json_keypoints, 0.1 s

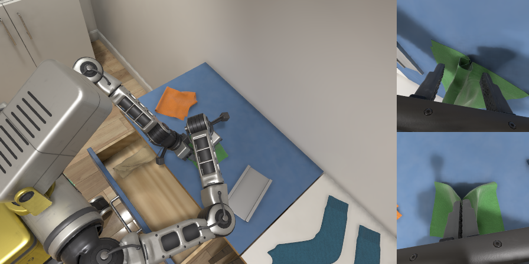R 583 -116 897, 46 -4 -89, -9 -100 0, 2. L 510 -100 831, 45 -46 -77, 31 89 -34, 57. Base. Camera 96 -360 1789, 45 28 -85, 67 -73 11
{"right": {"points": [527.4, -110.9, 1003.1, 584.0, -104.9, 896.9, 581.9, -126.9, 896.8]}, "left": {"points": [456.1, -45.3, 922.8, 522.4, -65.8, 817.5, 498.2, -134.4, 844.1]}, "base": [0.0, 0.0, 0.000]}

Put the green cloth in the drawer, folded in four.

{"right": {"points": [527.6, -110.5, 1002.8, 584.2, -105.5, 896.6, 582.3, -125.6, 896.6]}, "left": {"points": [458.2, -39.0, 920.4, 521.8, -70.4, 818.4, 500.4, -126.2, 842.6]}, "base": [0.2, 0.0, 0.000]}
